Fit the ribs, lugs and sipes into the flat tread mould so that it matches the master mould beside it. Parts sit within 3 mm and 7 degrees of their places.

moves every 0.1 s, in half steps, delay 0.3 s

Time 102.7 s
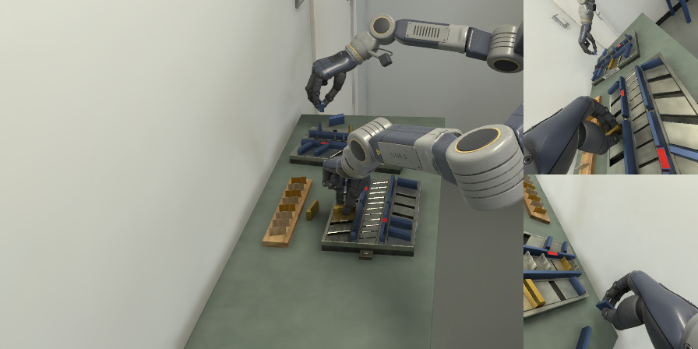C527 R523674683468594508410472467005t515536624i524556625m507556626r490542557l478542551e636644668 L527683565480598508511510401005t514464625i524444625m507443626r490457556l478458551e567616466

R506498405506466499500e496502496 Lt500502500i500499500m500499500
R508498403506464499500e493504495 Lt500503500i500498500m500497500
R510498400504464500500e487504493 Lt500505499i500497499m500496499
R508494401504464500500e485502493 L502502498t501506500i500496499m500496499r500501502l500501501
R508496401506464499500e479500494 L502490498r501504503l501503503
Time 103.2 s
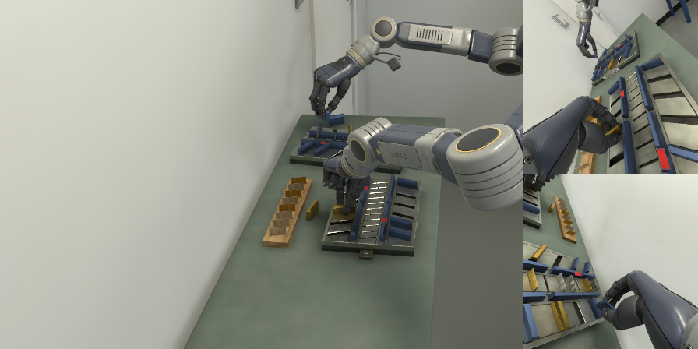C527 R524674661467594503421474444005t515536624i524556625m507556626r490542556l478542551e636645667 L527683566480598508511510401007t514464624i524442626m507441626r490457556l478458551e567616466

R508496401506466501500e477500494 L502468498t501506501i500498500r500501505l500501504e496480496
R510496400504466502500e475498492 L499450486500500498500t501502501m499500500r500501504l500501503e501472488
R510496402504464502500e471498491 L492448463500500496500t500499500r500499505l500500506e513474475
R508496403504464502500e465496490 L483458435499500492500r500501505e526486463
R508498403504464502500e463494488 L479474412497500490500e536498460
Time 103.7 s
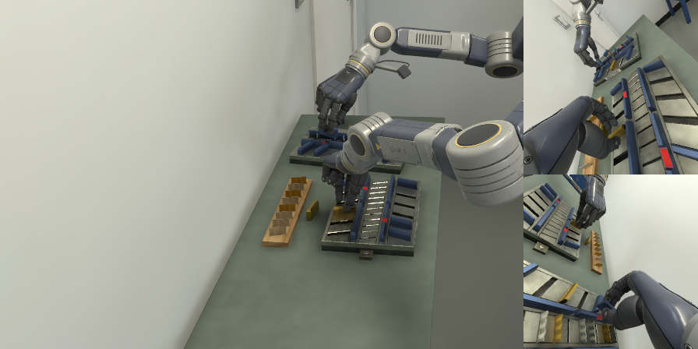C527 R526673634467594497444478420005t515536624i524556625m507556626r490542556l478542551e631646665 L527678564481598507511510401018t515470624i524438625m507437625r490459560l478460554e567612464

R508496403504464504500e460492486 L474484400495500490500r500500502e538502462
R508496403504466504500e456492484 L474486398495500488500r500500501e533502468
R508496403504466504500e452490483 L474486398495500488500e528500475
R508496405502464504500e449488477 L474486398495500488500e522496480
R510498404502464504500e449488473 L476488404495500488500e515492486
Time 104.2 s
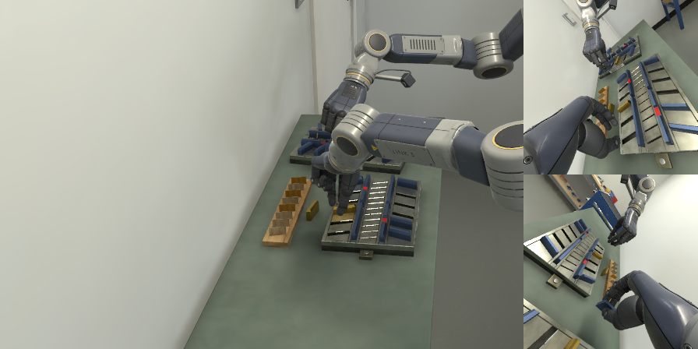C527 R528673607467594490475481405005t515536624i524556625m507556626r490542556l478542551e621644661 L521671541489599505512506401016t515469624i524438625m506437625r490460565l478460559e576611454

R508498405502466504500e447488469 L479488412495500490500e507490493
R508504417502470504500e454490466 L483490429495500492500e502492496
R507516435500476504500e467498467 L489492451497500494500e498494500
R506528459500484504500e483506476 L495494472
R504534483e496510484 L499496490
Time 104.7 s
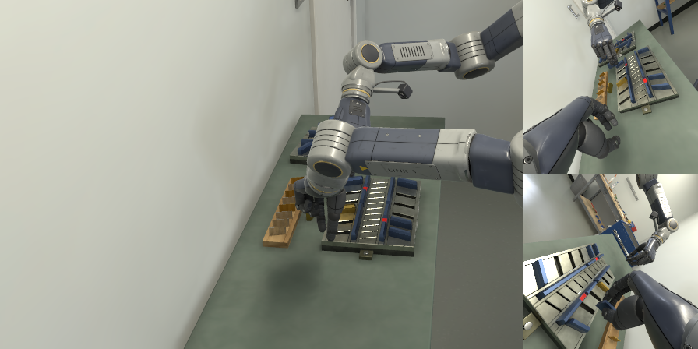C527 R530673581468593482507484402005t515536624i524556625m507556626r490542556l478542551e607641654 L514668516499600501512501401016t515469624i524438625m506437625r490460566l478460559e581609450

R504524500 L502498500498500500500
R504510502
hold
L502498502
hold
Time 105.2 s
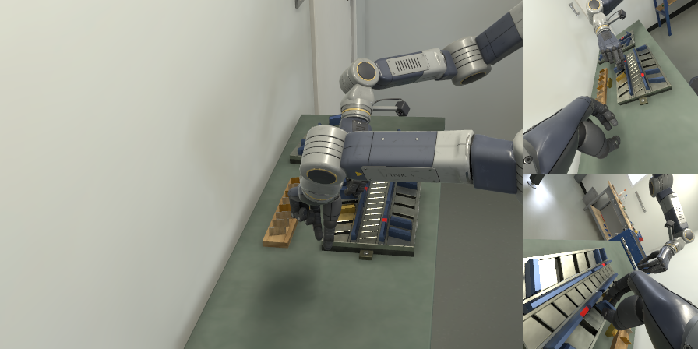C527 R531680575468593480514484402005t515536624i524556625m507556626r490542556l478542551e606643650 L513667512500600500512500401016t515469624i524438625m506437625r490460566l478460559e581608450

R502498502
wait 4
R502498504 L504498504
hold
hold
hold
R504500502498500500500 L502498502
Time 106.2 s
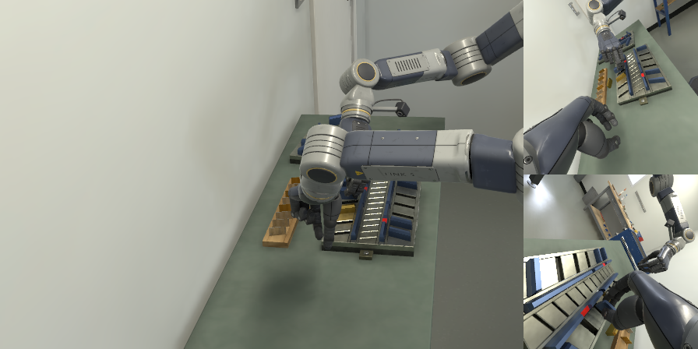C527 R531680576468593480514484402005t515536624i524556625m507556626r490542556l478542551e606643650 L514667512500600500512500401016t515469624i524438625m506437625r490460566l478460559e581608450

R504502502
R502506500498502500500
R500508496
R504506498
R508502503500500498500
R506502503501500490500
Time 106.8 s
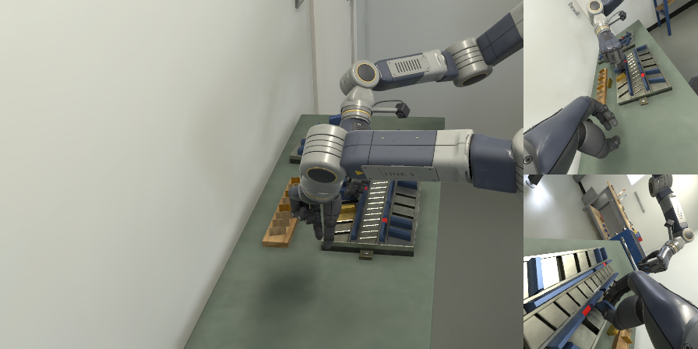C527 R531681575468592479513483402005t515536624i524556625m507556626r490542556l478542551e606644650 L514667512500600500512500401016t515469624i524438625m506437625r490460566l478460559e581608450

R500502502502500484500
R496504500502500482500
R496504502500500484500
R500500502
R502498502500500498500
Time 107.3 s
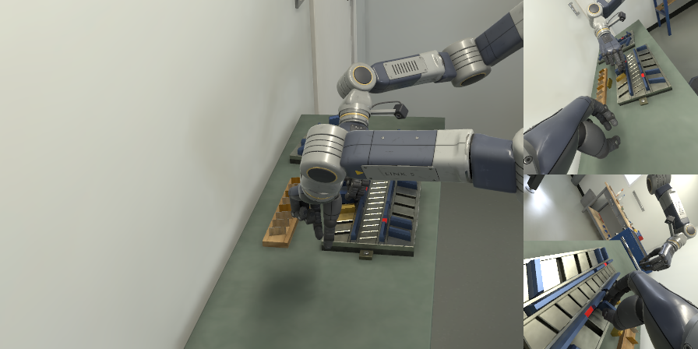C527 R531682575476595480512483402005t515536624i524556625m507556626r490542556l478542551e603642648 L513667512500600500512500401016t515469624i524438625m506437625r490460566l478460559e581608450

R502498502
hold
hold
Le501528506
Le503556512
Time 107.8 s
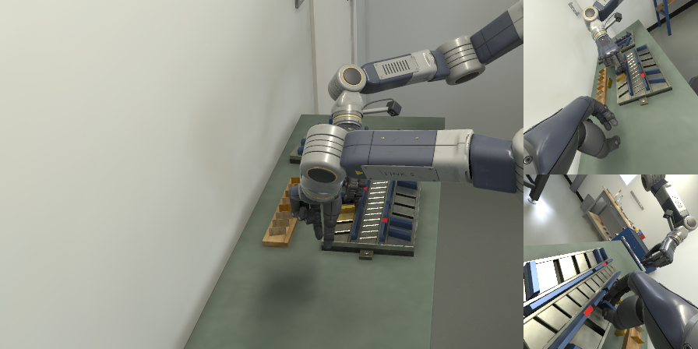C527 R530683575481596480511482402005t515536624i524556625m507556626r490542556l478542551e601641647 L514667512500600500512500401016t515469624i524438625m506437625r490460566l478460559e581608450

Le504566518
Le502562522
Le501562528
Le499560532
Le497556534
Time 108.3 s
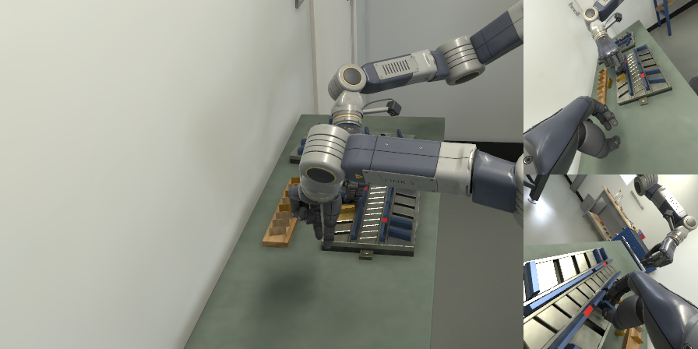C527 R530683575481596480511482402005t515536624i524556625m507556626r490542556l478542551e601641647 L513667512500600500512500401016t515469624i524438625m506437625r490460566l478460559e583621453

Le496550537
Le497532526
hold
hold
hold
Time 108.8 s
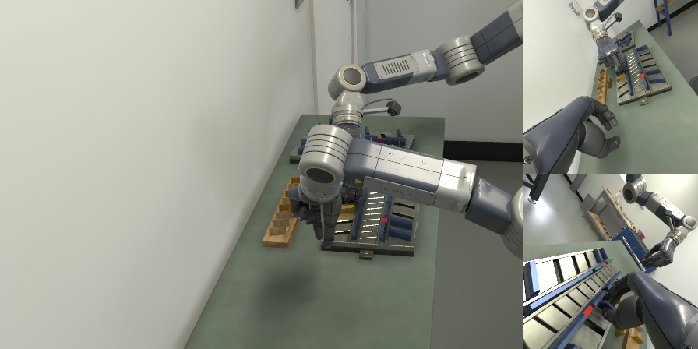C527 R530683575481596480511482402005t515536624i524556625m507556626r490542556l478542551e601641647 L513667512500600500512500401016t515469624i524438625m506437625r490460566l478460559e583635461

R502500502
R502502502t502509497i499496498m499495497 L502498504500498500500t500502500i500498500m500499500
Rt500503499i500499499m500498499 L502500516500492502500
Rt500499500i500501500m500501500 L501504532500486504500i500499500
Rt500498500i500502500m500502500 L501508550500476504500
Rt500496500i500503500m500503500 L502510562501468506500
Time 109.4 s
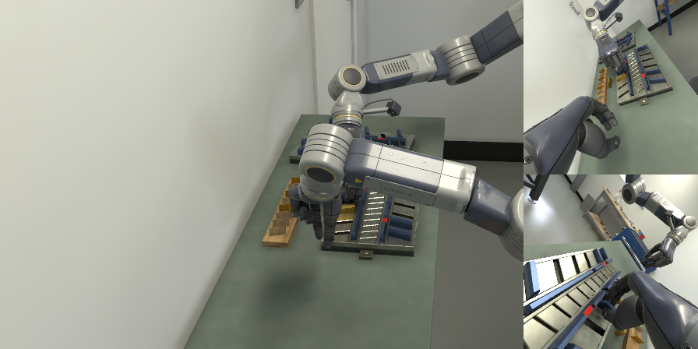C527 R530683575481596480511482402005t515536624i524556625m506556626r490542556l478542551e601641647 L513667513499600500515500401018t515470624i524436625m506437625r490460566l478460559e583636461

Rt500495500i500504500m500503500 L501510568501466506500
R502498502t500494501m500503500 L501510570501466506500
R502480502t500494501m500502500 L499510572501464508500
R502460504500502500500t500493501i500503500m500504500r500499502l500499501 L499510570499464508500e494518525
R506454516500510500500t500498500m500503499r500499504l501498503 L501510572499466508500e487514527
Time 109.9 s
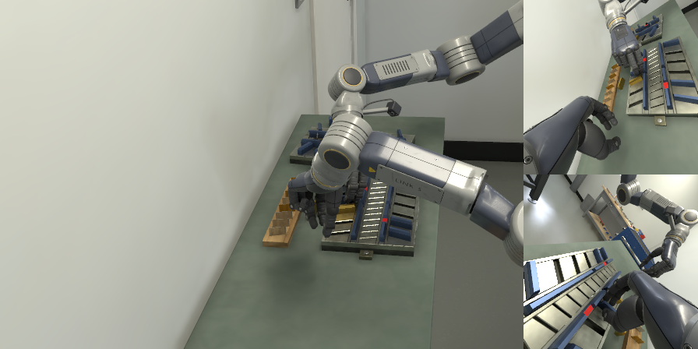C527 R530683575481596480511482402013t515533624i524561625m507561626r490542556l478542551e601641647 L513670530495600500541502409019t515471624i524436625m506436625r490460566l478460559e585643466

R507462527500520500500l501498505 L501510572499466508500e484514536
R506478540502530498500t500502500r500499506l500500504 L501510572499464508500
R507492548502534496500l500500503e535504533 L501510570499464506500
R507500550500536496500m500499500r500499505e539508532 L501510570499464506500
R507500548500536498500r500500502l500500502 L499510568497464506500
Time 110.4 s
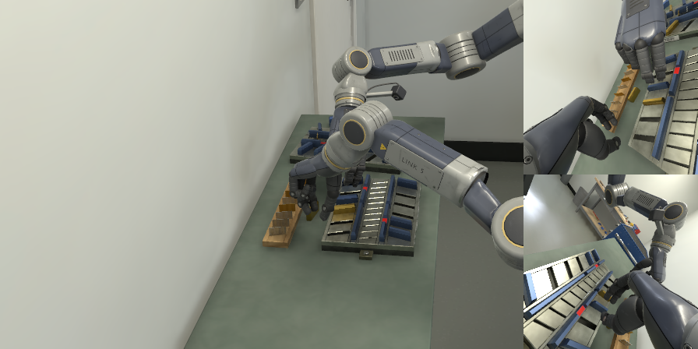C527 R531674581480597484497483402020t515529624i524564625m507565625r490541561l478540556e605640653 L512673549489599496569505428019t515471624i524436625m506436625r490460566l478460559e582647475

R507500546500536498500r500500502 L499510564497468506500
R507500548502534498500 L500508554497472506500
R507500548502534498500l501500501 L502506540498478504500
R507500548500536498500 L501502526498486504500
R507500546500536496500l501499501 L501500512
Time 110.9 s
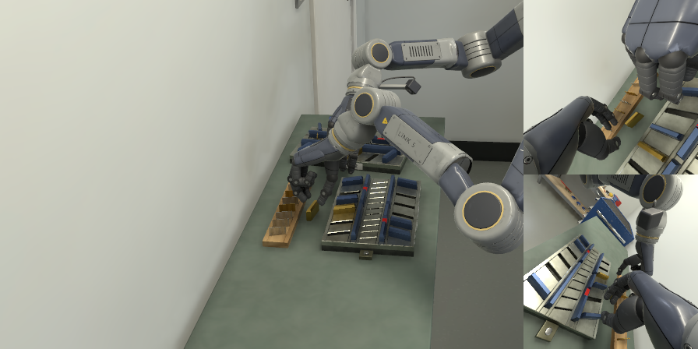C527 R532674595478597491463484408019t515530624i524564625m507564625r490540566l478540558e617643660 L511676567486598489587507452019t515471624i524436625m506436625r490460566l478460559e574649491

R507500546500536496500e531506511 L502498502500498500500
R505500546500536498500
R505500548500536498500
R505500548500536496500 L502500500
R505500548500536496500
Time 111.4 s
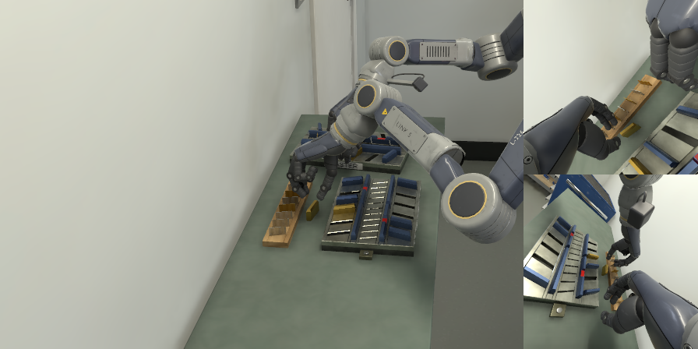C527 R533674608479598498434484426019t515530624i524564625m507564625r490540566l479539559e627646663 L511677570486598487590508458019t515471624i524436625m506436625r490460566l478460559e573649495

R505500548500534498500
R507500548500534498500
R507500546500536498500
R505500548500536498500
R505500548500536498500e512506495
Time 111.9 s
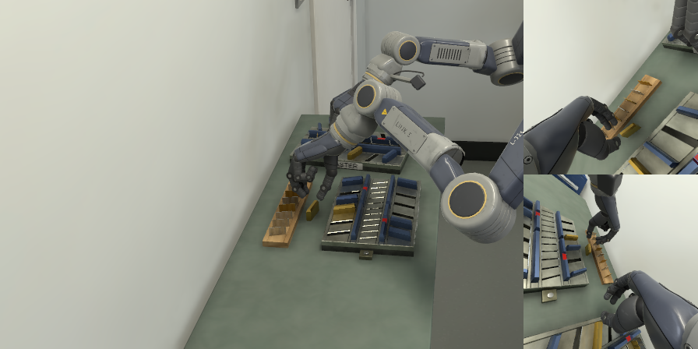C527 R534675622482598504413486453019t515530624i524564625m507564625r490540566l479539559e634650662 L511677570486598488590508458019t515471624i524436625m506436625r490460566l478460559e573649495

R505500548498536498500e510506495
R505502546498536498500e507508493
R507502548500536498500
R505500548500536498500
R505500548498536498500
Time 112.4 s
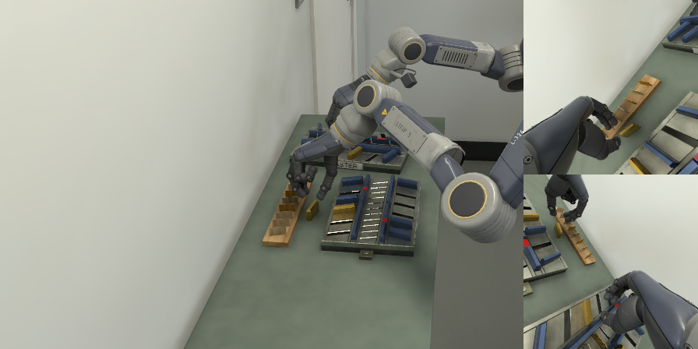C527 R535675636486599507402487486019t515530624i524564625m507564625r490540566l479539559e638653659 L511677570486598487590508458019t515471624i524436625m506436625r490460566l478460559e573649495

R505500548498534498500
R505500548498536500500
R505500546498536500500
R505500548498536500500
R507500548498536498500
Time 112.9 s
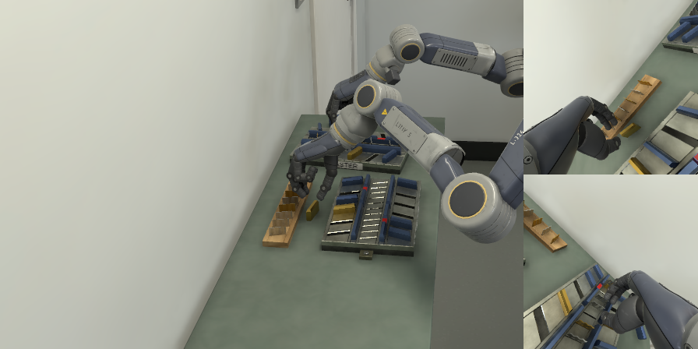C527 R536676649490599509403489520019t515530624i524564625m507564625r490540566l479539559e639655657 L511677570486598488590508458019t515471624i524436625m506436625r490460566l478460559e573649495

R507500548498536498500e488494505
R505498548498536500500e487492507
R505500548498534500500
R505500548498534500500
R505500548498536502500
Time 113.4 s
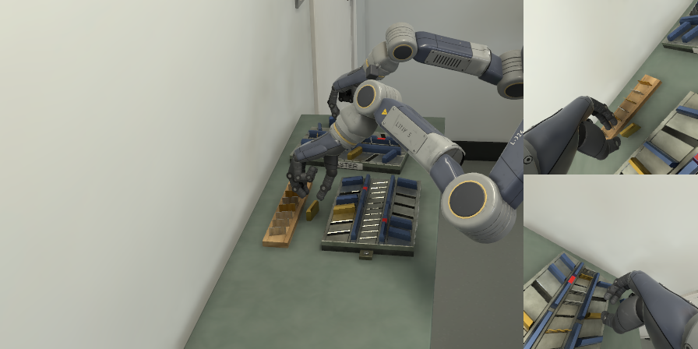C527 R537676663494599509415490552019t515530624i524564625m507564625r490540566l479539559e636655656 L511677570486598488590508458019t515471624i524436625m506436625r490460566l478460559e573649495

R505500548498536502500
R505500548498536500500
R507500548498536500500
R507498548498536502500
R504498544500532502500e479484510
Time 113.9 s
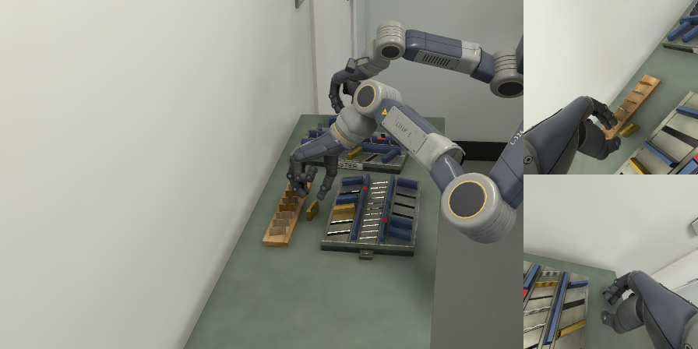C527 R538677677496600508437491578019t515530624i524564625m507564625r490540566l479539559e632654657 L511677570486598488590508458019t515471624i524436625m506436625r490460566l478460559e573649495

R504500538500528500500
R505498528500522500500
R504498516500514502500
R503498508500506502500
hold
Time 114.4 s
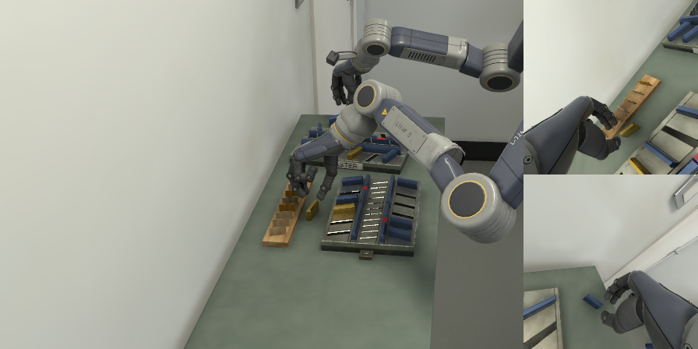C527 R539677688498600508462492592019t515530624i524564625m507564625r490540566l479539559e627650658 L511677570486598487590508458019t515471624i524436625m506436625r490460566l478460559e573649495

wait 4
R502498496 L500500496
L499500494
hold
hold
hold
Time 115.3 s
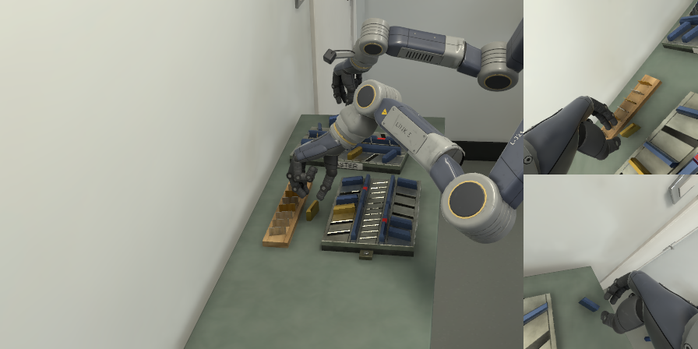C527 R539677689497600508464492593019t515530624i524564625m507564625r490540566l479539559e627650658 L511677570486598487590508458019t515471624i524436625m506436625r490460566l478460559e573649495

R490512497 L503512510
R478524498 L504524520
R476530496500502500500 L504530522e497500512
R482530498 L504530516
R490528497 L505526510
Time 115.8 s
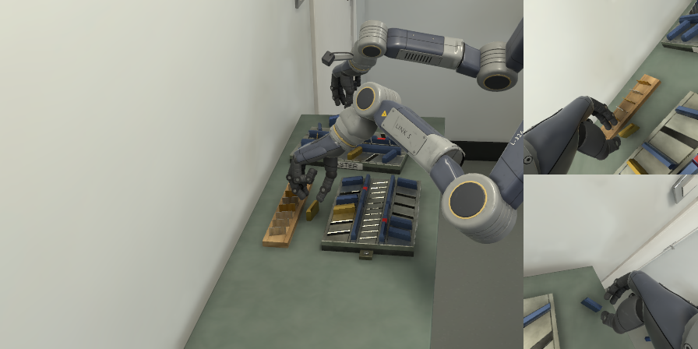C527 R536680689497600507464492593019t515530624i524564625m507564625r490540566l479539559e625650658 L511680572486598487590508458019t515471624i524436625m506436625r490460566l478460559e573649497

R496522496 L504522504
R500512496 L504512502
hold
hold
Rt500504500i500496500m500496500 Lt500496500i500503500m500504500
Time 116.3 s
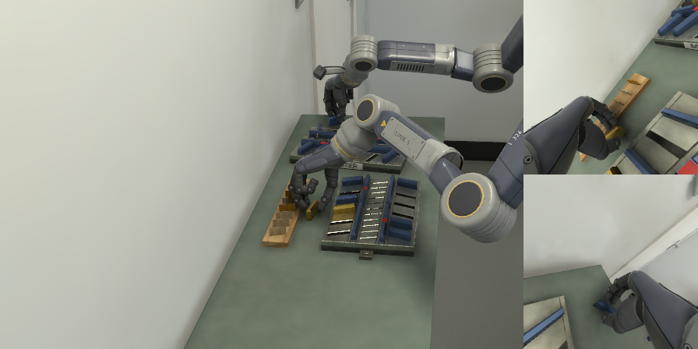C527 R533687688497600507465492593019t515530624i524564625m507564625r490540566l479539559e623650656 L511686575486598487590508458019t515471624i524436625m506436625r490460566l478460559e574650498

Rt500505500i500495500m500495500 Lt500495500i500504500m500505500
R502498498t500505500i500495500m500495500 Lt500495500i500504500m500505500
Rt500505500i500495500m500495500 Lt500495500i500504500m500505500
Rt500505500i500495500m500495500 Lt500496500i500504500m500505500
Rt500500499i500494500m499500500 Lt500495500i500505500m500501500
Rt500503499i499498499m500498499 Lt500501500i500505500
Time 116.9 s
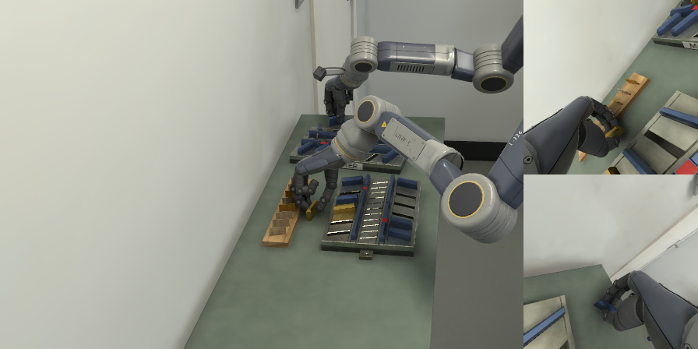C527 R533687688497600507465492593009t515535625i524559625m507559625r490540566l479539559e623650656 L511686575486598487590508458009t515466624i524440625m506441626r490460566l478460559e574650498

Rt501508497i499497498m500497498r500500499l500500499 L502500498t500496499i499501500m500503499
Rt502514496i499497498m500495498r500500497l500500497 Lt501492497i499502498m500506497r500500499l501500499
Rm499494498 Lt502486496i499504498m500507497r500500497l501500497
Ri499495498r500500497l501501497 Lt502487496i499505498
Rm499494497r500500497l501501498 Lr500500497
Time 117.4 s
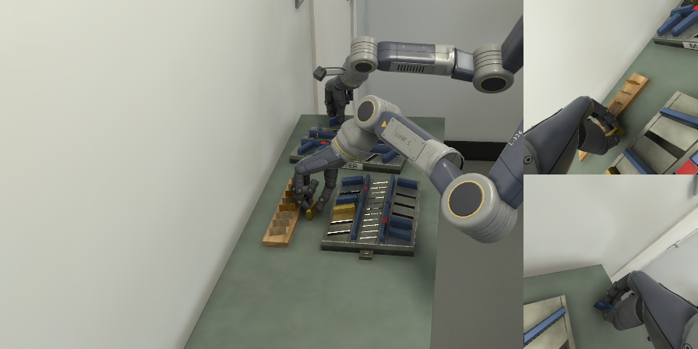C527 R533687688497600507465492593006t515536624i524556625m507557625r490540566l479539559e623650656 L511686575486598488590508458006t515465625i524444626m506443626r490460566l478460559e574650498

R502496500m500494497l501501498 L502496498t501488496r500500497l501500498
R502486500r500500497l500500498 L502486498l501500498
R502472498 L500474498r500500497l500500498
R502458498t501512496r500501497l500500498 L502460500l500500498
R502450496e489482515 L506452499r500499497l500500498
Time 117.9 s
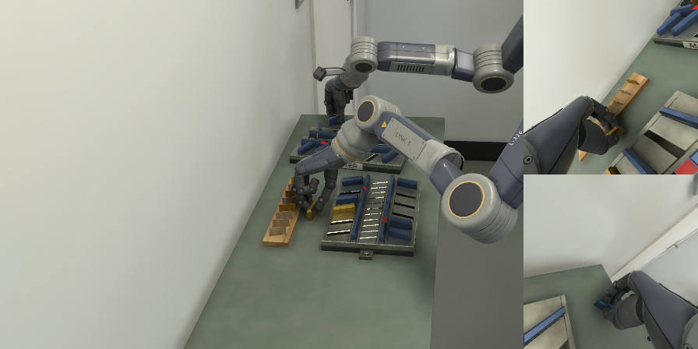C527 R533686688497600507465492593005t515537624i524557625m506557625r490540561l479540555e623650656 L511686575486598487590508458005t515463624i524443625m506444626r490460561l479460556e574650498

R500452484 L516454496
R501462474r500501498l500501499 L528464495l500499498
R501478470 L529478493
R501490474 L525492493r499499499e503500494
R500498484r499501499l500501499 L516498496
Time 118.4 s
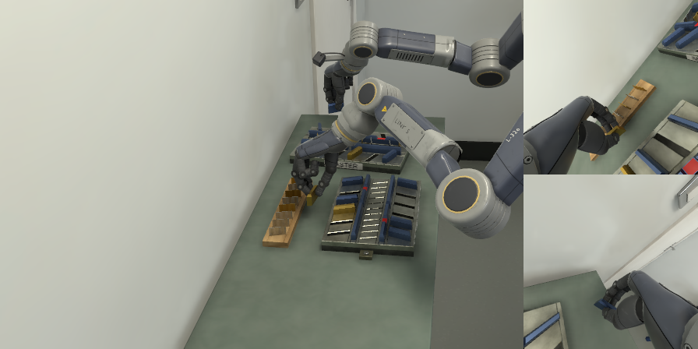C527 R533676686497600507465492593005t515537624i524557625m507557625r490541558l479540552e621647658 L513676575486598488590508458005t515463624i524443625m506444626r490459558l479460553e571648498

hold
R502498498 L504500500r500498499l500499499
hold
hold
L502498498
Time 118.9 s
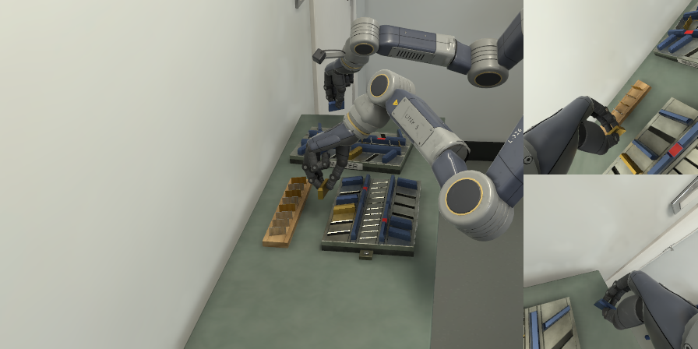C527 R533674682497600508465492593005t515537624i524557625m507557625r490542556l478542551e620647657 L517674574486598488590508458005t515463624i524443625m506444626r490459557l478459551e572649497

L504498498500504500500
L510498497498512500500
L519498494498520500500
R502498498 L525498493498528502500
L529496493498534502500
L531496493498536502500
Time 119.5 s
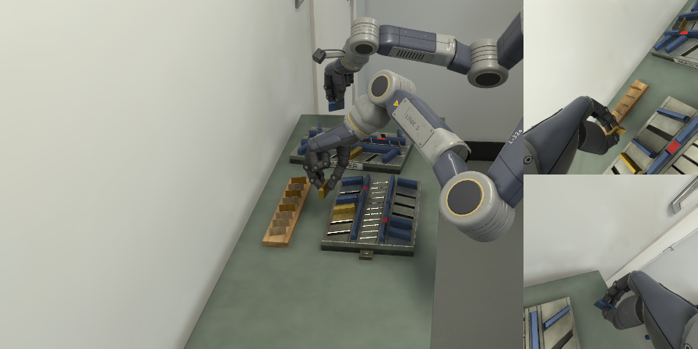C527 R533674682497600507465492593005t515537624i524557625m507557625r490542556l478542551e620647657 L519674574485598487588507452005t515463624i524443625m506444626r490457556l478458551e573649495

L529496493498536502500e510498465
L529498493498534502500e508494465
L529498493498534502500
L531498493498536500500
L531496493498536502500
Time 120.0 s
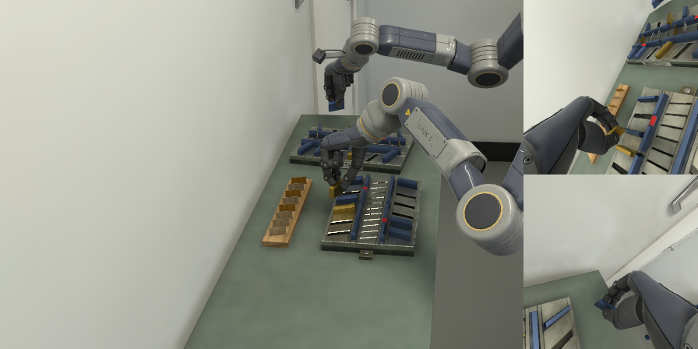C527 R533674682497600507465492593005t515537624i524557625m507557625r490542556l478542551e620648657 L526674573479597491568508427005t515463624i524443625m506444626r490457556l478458551e578650486

L531496493498536502500
Rt500511496r500501500 L531498493498536502500
L529498491498534502500
L529498493498534502500
L529496493500536502500
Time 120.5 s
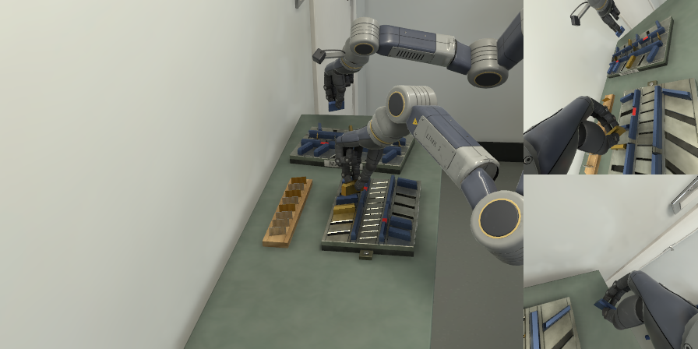C527 R533674682497600507465492593005t515537624i524557625m507557625r490542556l478542551e620647657 L534673571475597497539507408005t515463624i524443625m506444626r490457556l478458551e581648477

L529496491500536502500e497478474
L529496493500534502500t500489496e496478476
L529498493498534504500
L529498493500536504500
L531498493500536502500
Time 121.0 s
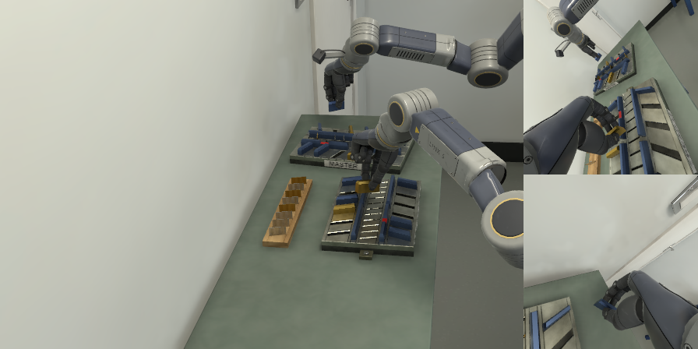C527 R533674682497600507465492593005t515536624i524556625m507557625r490543556l478542551e620647657 L542673570473596505507507400005t515463624i524443625m506444626r490457556l478458551e581643470

L529498493500536502500
L529498493500536502500
L529498493500534502500
L529498491500534504500
L529498491500536504500
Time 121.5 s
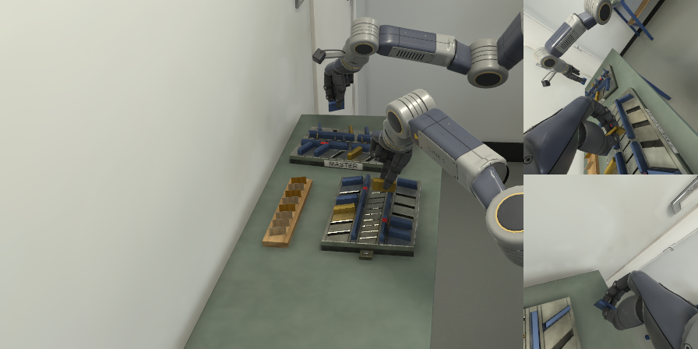C527 R533674682497600507465492593005t515536624i524556625m507557625r490543556l478542551e620647657 L550672569473595514473507404005t515463624i524443625m506444626r490457556l478458551e581640467

L527504493500532502500e492492499
L522516496500526502500e496498500
L514528497500518500500e502506504
L508532497e508512503
L504524498500502500500e508510501
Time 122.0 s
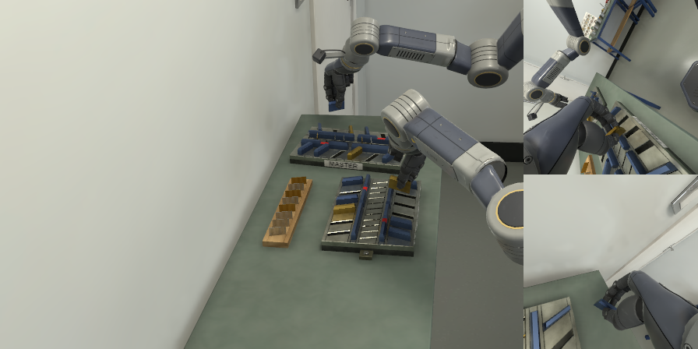C527 R533674682497600507465492593005t515536624i524556625m507557625r490543556l478542551e620648657 L557673567476594523444506417005t515463624i524443625m506444626r490457556l478458551e581639466

L502510500e502504502
hold
hold
hold
L504502496502498500500
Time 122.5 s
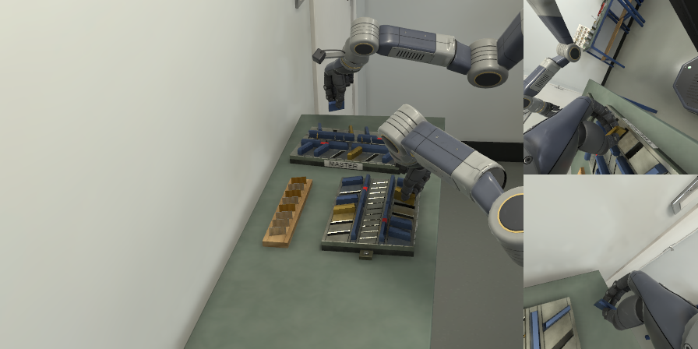C527 R533674682497600508465492593005t515536624i524556625m507557625r490543556l478542551e620647657 L558679567478594524439506421005t515463624i524443625m506444626r490457556l478458551e582641466

L504506496504496500500
L502508500
L500508502
L504506500
L506502497500500498500
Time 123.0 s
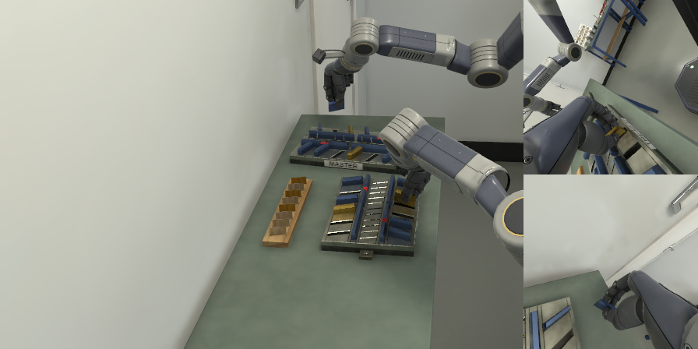C527 R533674682497600508465492593005t515536624i524556625m507557625r490543556l478542551e620647657 L558680567478594525441508420005t515463624i524443625m506444626r490457556l478458551e584642466

L502502498495500492500
L498504500491500487500
L496506502490500485500
L498506502493500487500
L500502500495500492500
